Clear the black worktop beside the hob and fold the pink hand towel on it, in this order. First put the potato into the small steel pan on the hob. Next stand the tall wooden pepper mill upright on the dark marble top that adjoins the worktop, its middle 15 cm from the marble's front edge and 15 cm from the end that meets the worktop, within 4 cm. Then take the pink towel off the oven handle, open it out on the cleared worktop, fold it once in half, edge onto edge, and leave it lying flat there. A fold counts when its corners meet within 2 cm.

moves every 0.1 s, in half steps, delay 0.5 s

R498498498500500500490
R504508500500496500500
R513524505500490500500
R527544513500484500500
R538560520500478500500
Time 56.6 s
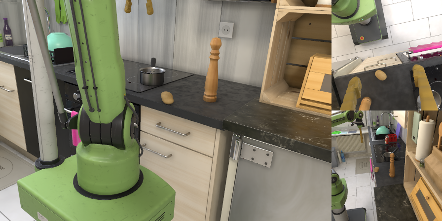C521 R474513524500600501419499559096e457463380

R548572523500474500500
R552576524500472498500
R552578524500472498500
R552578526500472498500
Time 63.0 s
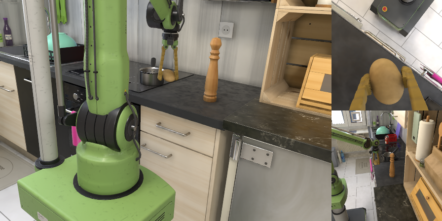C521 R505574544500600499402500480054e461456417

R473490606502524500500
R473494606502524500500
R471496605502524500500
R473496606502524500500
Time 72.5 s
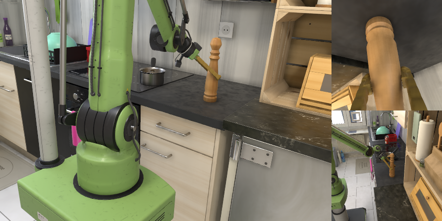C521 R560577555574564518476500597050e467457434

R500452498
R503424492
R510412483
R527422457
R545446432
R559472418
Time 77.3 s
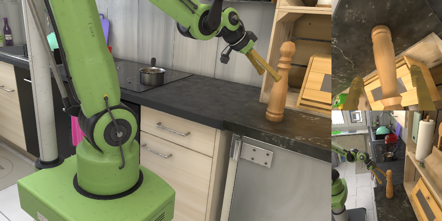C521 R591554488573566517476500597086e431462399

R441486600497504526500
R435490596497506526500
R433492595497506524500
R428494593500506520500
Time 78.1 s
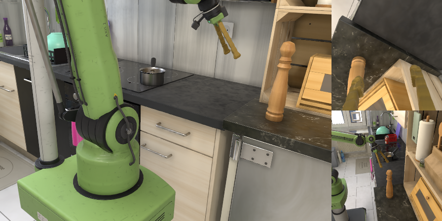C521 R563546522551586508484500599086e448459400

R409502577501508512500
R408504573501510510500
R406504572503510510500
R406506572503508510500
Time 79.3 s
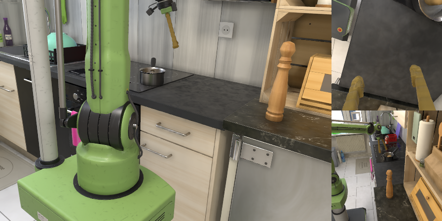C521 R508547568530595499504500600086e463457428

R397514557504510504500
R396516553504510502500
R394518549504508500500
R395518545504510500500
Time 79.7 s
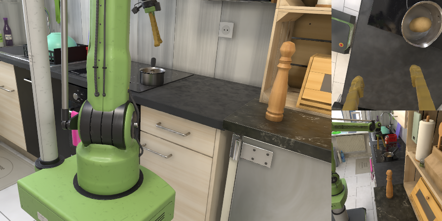C521 R488549582526597498511499599086e462458440

R395520539506510499500
R394524535506510497500
R392526531507510495500
R393528525507510493500
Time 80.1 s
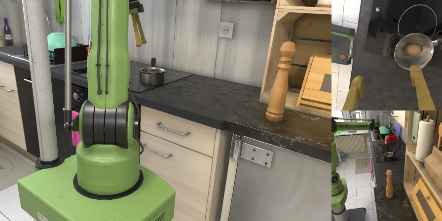C521 R466552593525597498518497598086e459461452

R391528520507510493500
R392528517505508490500
R392532515505508488500
R392534513507510489500
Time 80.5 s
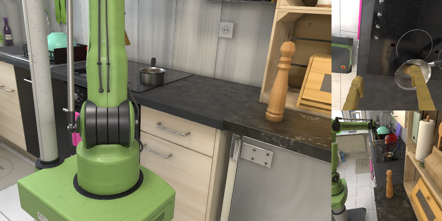C521 R444557600528596500525493597086e452464461

R392532511507510489500
R392532511507510489500
R392534511507508487500
R394536509507508489500
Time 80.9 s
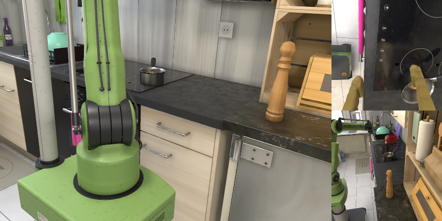C521 R421564604535594502531486594086e443469470

R394540509505508488500
R400546509505510488500
R404556510505508490500
R414568511505506492500
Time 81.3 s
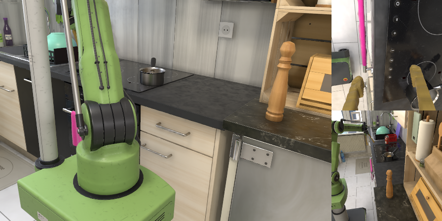C521 R399571606544590505535478591086e430476479

R423580510505506492500
R435590509505504494500
R447596506502504496500
R459602508
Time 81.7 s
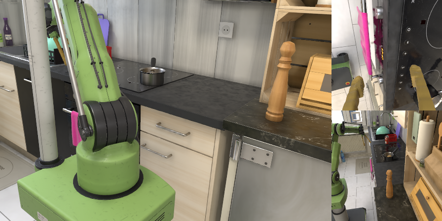C521 R378581607552585505539471587086e416487488

R467608509
R475608505500500500500
R477610506
R477610506
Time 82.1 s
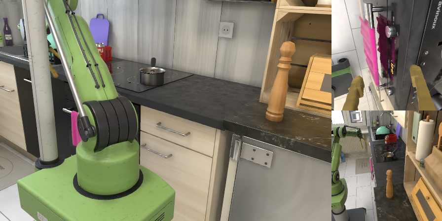C521 R364600609556583506540467585086e404501496

R479608506
R479602506
R481592504
R486568502
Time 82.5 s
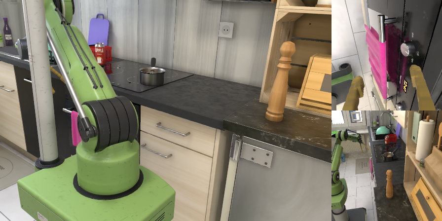C521 R358623611557582506540466585086e397514503

R492544501
R496520500
hold
hold
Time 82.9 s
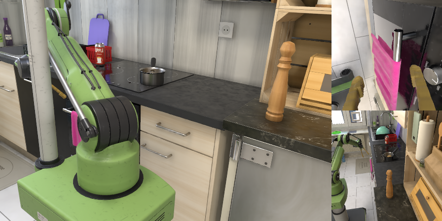C521 R354645612557582505540466585086e392529509

R498498500
R498500500500500500460
R498510498500500500460
R500518498500500500460
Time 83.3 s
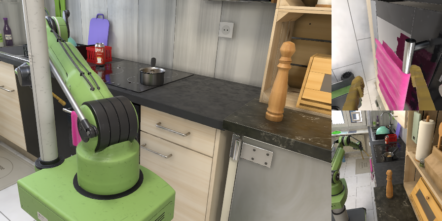C521 R353651612557582506541466585086e390533510

R500524498
R500524500500500500460
R498522500502500500460
R498518498502500500464
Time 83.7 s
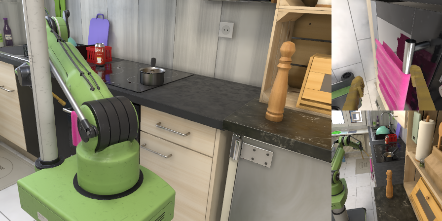C521 R353652612556582505541467585085e390533510

R498510498500500500500
hold
hold
hold
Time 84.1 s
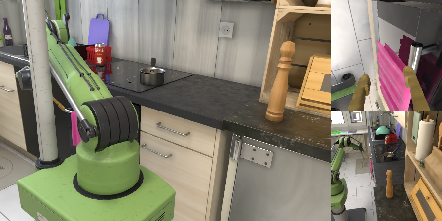C521 R353657612556582506541466585053e389537511

hold
hold
hold
hold
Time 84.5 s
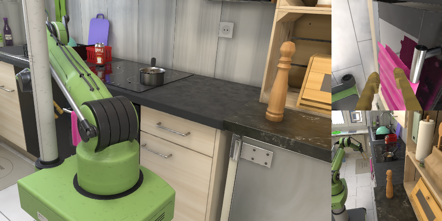C521 R353659612556582506541466585026e389538511

R500500498
hold
hold
hold
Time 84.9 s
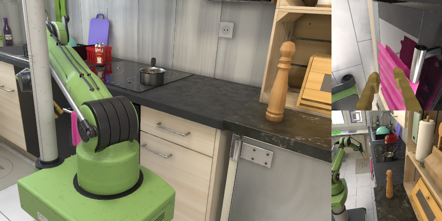C521 R353658612556582506541466585026e389538511

R500500500
R500510500e507524511
R500524498e507538511
R498536498e507552509
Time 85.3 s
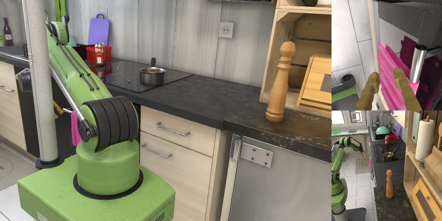C521 R353659612556582506541466585026e389538511

R498546498e507560511
R498554498e505564513
R500550500e507560513
R500540500e507554511
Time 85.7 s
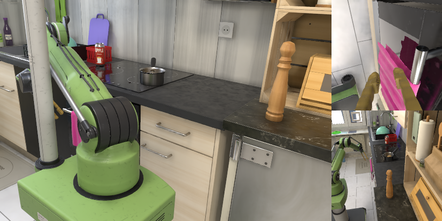C521 R353661612556582506541466585026e389540512

R500536498e507550511
R498538498e507552509
R498538498e507552511
R500540498e507554511
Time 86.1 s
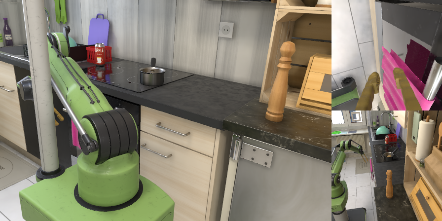C521 R353672612556582506541466585026e389550512

R500540500e507554509
R500538500e507552511
R498536498e507550509
R498538498e507552511
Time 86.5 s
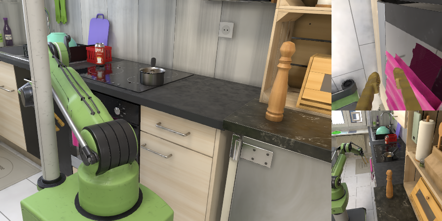C521 R353680612556582506541466585026e389559512

R500538500e507552509
R500536500e507550509
R500530498e507544509
R498518498e507536507
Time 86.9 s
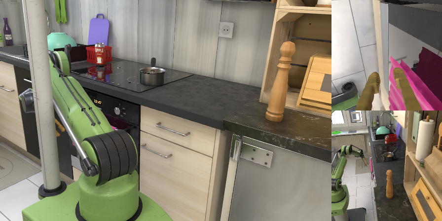C521 R353689612556582506541466585026e389567512

hold
hold
hold
hold
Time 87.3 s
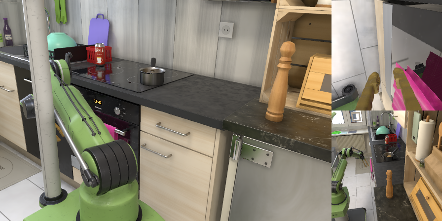C521 R353697612556582506541466585026e389575512

hold
R511514511
R524526525
R533536534
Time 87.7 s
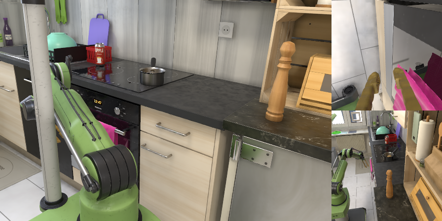C521 R353697612556582506541466585026e389576512

R535534534
R539528528
R540516516
R536508498
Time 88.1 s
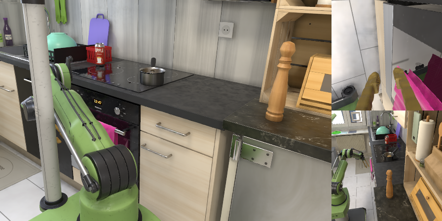C521 R356700615556582506541466585026e390579513

R534504486
R531500477
R529498477
R524498478
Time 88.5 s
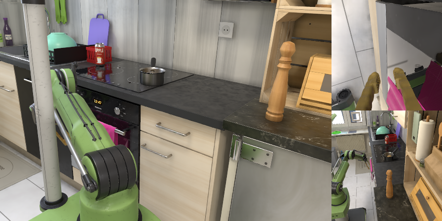C521 R363706621556582506541466585026e393583517

R522498482
R513498487
hold
hold
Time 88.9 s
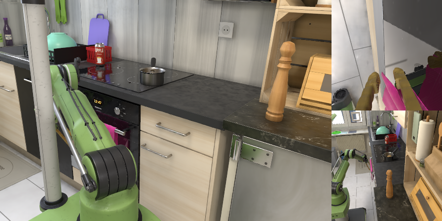C521 R370707617556582506541466585026e396577517

hold
hold
hold
hold
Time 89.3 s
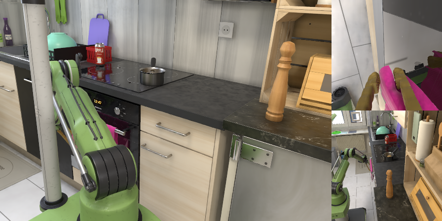C521 R374707615556582506541466585026e397574516

hold
hold
R498498500500500500490
R498498500500500500490
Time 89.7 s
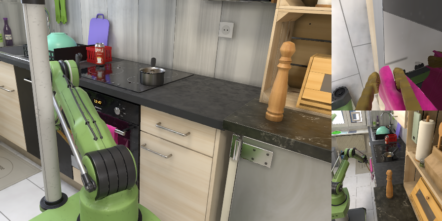C521 R374707615556582506541466585026e397574516

R500498498500500500490
R500500498502500500490
R500500498502500500492
R498498500500500500493
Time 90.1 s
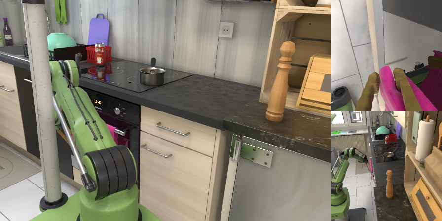C521 R373707615556582506541466585026e397574516

hold
R500498500500500500495
hold
hold
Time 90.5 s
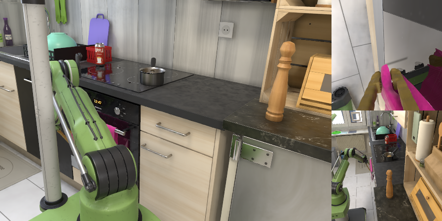C521 R374707615556582506541466585007e397574516

hold
hold
hold
hold
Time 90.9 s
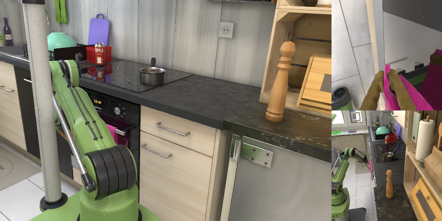C521 R374707615556582506541466585001e397574516

hold
hold
hold
hold
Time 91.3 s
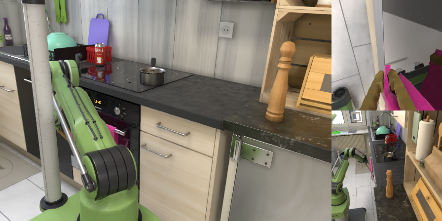C521 R374707615556582506541466585001e397574516

hold
hold
hold
R497496488500490504500
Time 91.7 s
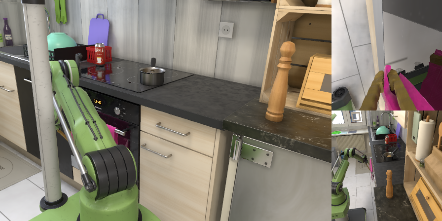C521 R374707615556582506541466585001e397574516

R497492474497476510500
R499486458496462516500
R497486449494450519500
R494482439493442523500
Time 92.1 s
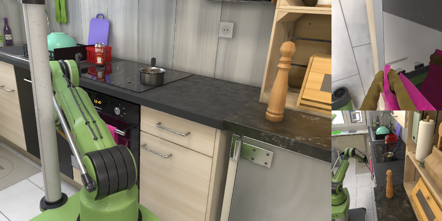C521 R374707615556582506541466585001e397574516

R493482435493438525500
R495480433493436525500
R495482431491436527500
R494478429491436527500
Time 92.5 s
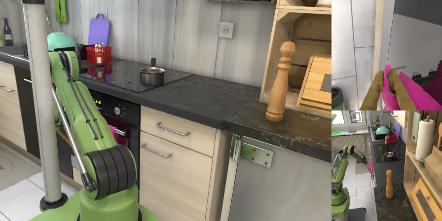C521 R373705608545588517521472594001e400559510

R492472429491436527500
R490458426487438529500
R488440426483444528500
R484414440478466520500
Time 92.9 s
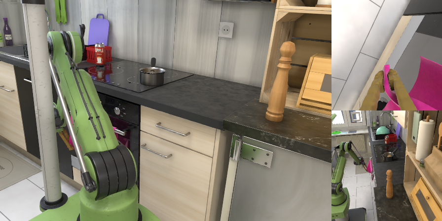C521 R372701594518595527481477595001e408540500

R480394462475490511500
R479384486472516499500
R481380504473534491500
R484378514473544485500
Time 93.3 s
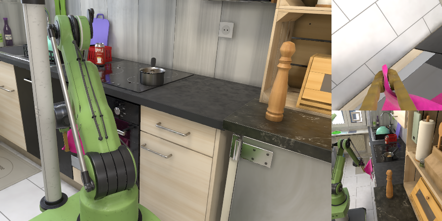C521 R371693579489597520446477581001e419527491

R492378517476546483500
R506380523480540482500
R525384527486534480500
R549392533492524479500
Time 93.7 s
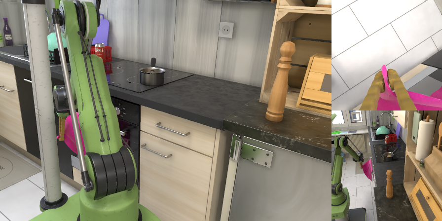C521 R367670574488599503451491587001e426517481

R567402535498516480500
R582412539502508480500
R590416538506504479500
R592420538506502479500
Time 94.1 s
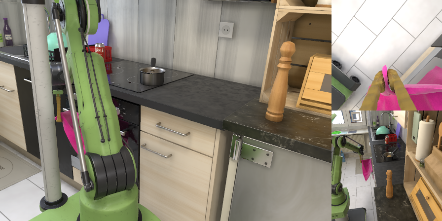C521 R369645579500600491477509597001e428514477

R592420538506502479500
R592422538506500479500
R590422538508500481500
R591422534506498483500
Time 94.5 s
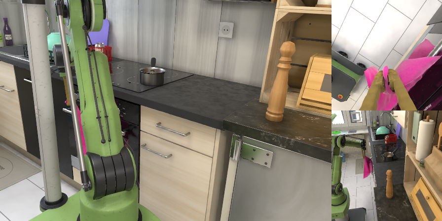C521 R384627587512599492485510598001e434511474

R594420528501494486500
R600420523497484494500
R599424511489474505500
R586428487482464518500
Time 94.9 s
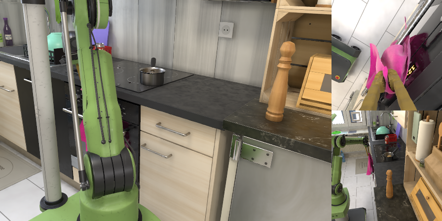C521 R403611596525597496486507599001e439508471

R579436476475458527500
R565448473473460529500
R549458473477464526500
R536472480482474520500
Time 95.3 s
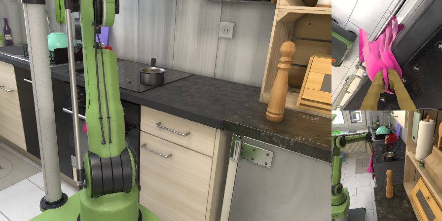C521 R423595600527596496475511596001e446506468

R524480484487482513500
R511490493
R502494496498496502500
hold
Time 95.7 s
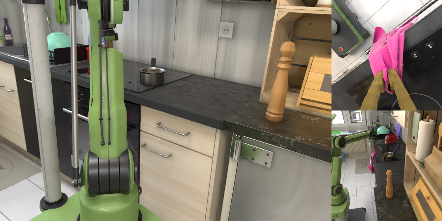C521 R437584596511598484447519582001e453504465

R498498500
R496498498
hold
hold
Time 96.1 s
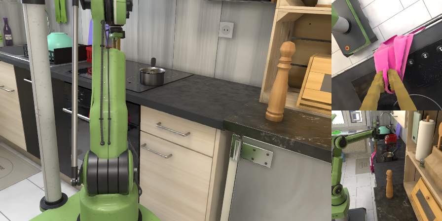C521 R441581594506598479439520576001e455504466

hold
hold
hold
hold
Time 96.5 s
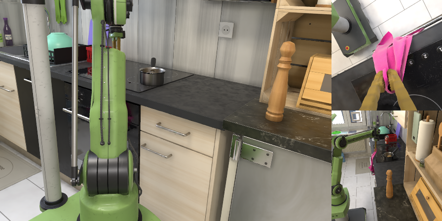C521 R441581594506598479439521576001e455504466

hold
R498498498
hold
hold
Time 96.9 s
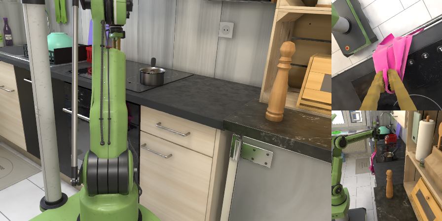C521 R441581594506598479439521576001e455504466

hold
hold
hold
hold
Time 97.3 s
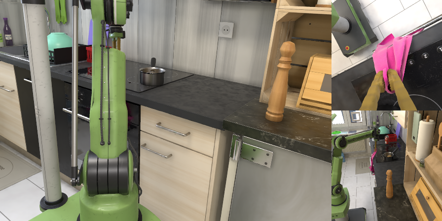C521 R441581594506598479439521576001e455504466

hold
hold
hold
hold
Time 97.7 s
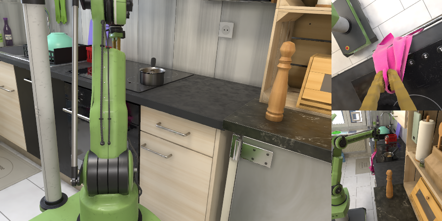C521 R441581594506598479439521576001e455504466

hold
hold
hold
R523498496500504496500
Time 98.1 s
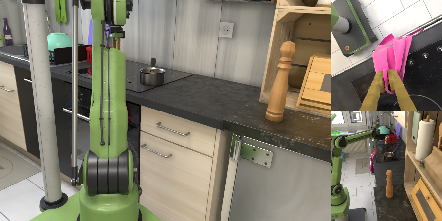C521 R441581594506598479439521576001e455504466

R549498491503506492500
R580498486505508488500
R598498482507508487500
R614498484508510483500
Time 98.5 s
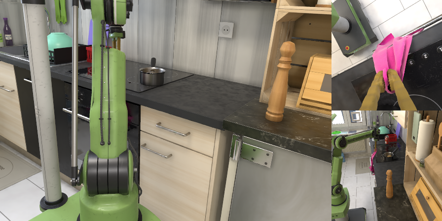C521 R441581594506598479439521576001e455504466

R619496481508512481500
R621498481508512481500
R625498481508512481500
R625496481508512481500
